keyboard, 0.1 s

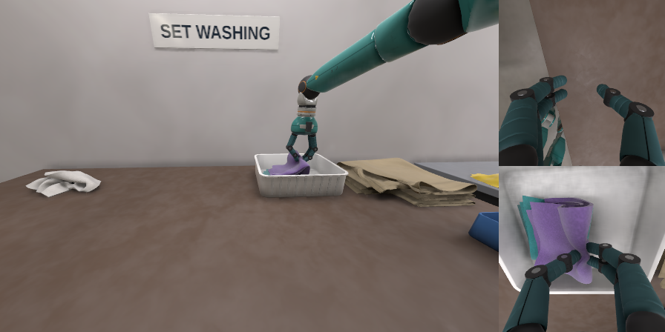R 185 180 581, -3 100 0, 100 3 5, 6, tips 0 -10 143, 12 13 145, -12 14 146. L -524 65 103, -15 98 13, 14 -11 98, 44, tips 0 31 145, 12 -30 147, -12 -30 147. Base. Head -42 20. Camera 282, 0 34 94, 100 0 0

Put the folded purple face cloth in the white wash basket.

R> d4 f5 j1 x6
